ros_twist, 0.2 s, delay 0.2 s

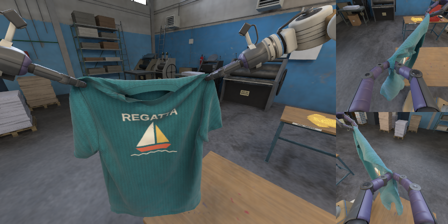R 483 -247 742, 50 71 -50, 82 -58 0, 0, tips 0 -8 147, 0 7 148. L 479 134 739, 49 -71 -50, -82 -57 0, 0, tips 0 5 147, 0 -9 148. Base. Head -13 24. Camera 105 -21 805, 89 -20 -41, -22 -98 0

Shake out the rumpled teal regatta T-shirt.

right_twist: {linear: {x: 0.000, y: 0.000, z: 0.000}, angular: {x: 0.00, y: 0.00, z: 0.00}}
right_gripper: {position: 0.000}
right_thumb: {thumb_x: 0.000, thumb_y: 0.000, thumb_z: 0.000}
right_index: {index_x: 0.000, index_y: 0.000, index_z: 0.000}
left_twist: {linear: {x: 0.000, y: 0.000, z: 0.000}, angular: {x: 0.00, y: 0.00, z: 0.00}}
left_gripper: {position: 0.000}
left_thumb: {thumb_x: 0.000, thumb_y: 0.000, thumb_z: 0.000}
left_index: {index_x: 0.000, index_y: 0.000, index_z: 0.000}
cmd_vel: {linear: {x: 0.000, y: 0.000}, angular: {z: 0.00}}
head: {pan: 0.00, tilt: 0.00}
